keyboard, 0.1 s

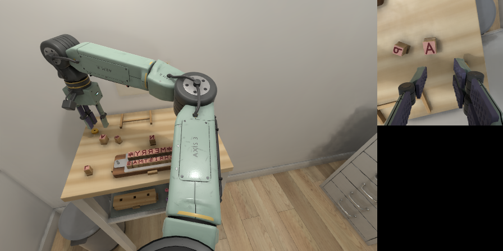R -323 403 450, 0 100 0, -100 0 10, 38. Base. Camera 474, 0 68 73, 100 0 0

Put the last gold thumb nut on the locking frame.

> a9 w3 q4 x3
